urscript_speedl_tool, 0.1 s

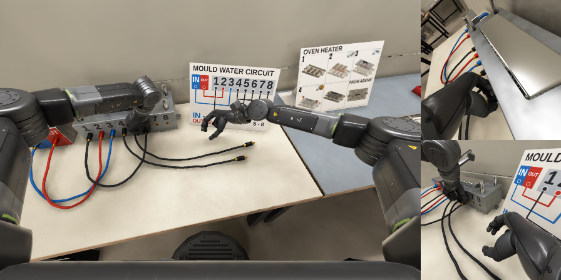R -8 501 422, -55 77 -33, -52 0 86, 34, tips 14 23 125, 24 71 125, 6 72 125, -10 40 66, -21 39 60. L -278 534 467, 14 98 14, 96 -17 20, 14, tips 14 -32 125, 24 -60 126, 6 -61 125, -10 -43 56, -22 -42 51. Base. Head 0 52. Camera 589, 0 79 61, 100 0 0

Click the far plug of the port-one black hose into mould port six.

speedl(in_tool([0.000, 0.000, 0.000, 0.00, 0.00, 0.00]), a=5) # right
rq_move(166) # right
set_thumb([0.000, 0.000, 0.000]) # right
set_index([0.000, 0.000, 0.000]) # right
set_middle([0.000, 0.000, 0.000]) # right
set_ring([0.000, 0.000, 0.000]) # right
set_little([0.000, 0.000, 0.000]) # right
speedl(in_tool([0.013, -0.006, 0.000, 0.00, 0.00, 0.00]), a=5) # left
rq_move(255) # left
set_thumb([0.000, 0.000, 0.000]) # left
set_index([0.000, 0.000, 0.000]) # left
set_middle([0.000, 0.000, 0.000]) # left
set_ring([0.000, 0.000, 0.000]) # left
set_little([0.000, 0.000, 0.000]) # left
set_base([0.000, 0.000, 0.00])
set_head([0.00, 0.00])
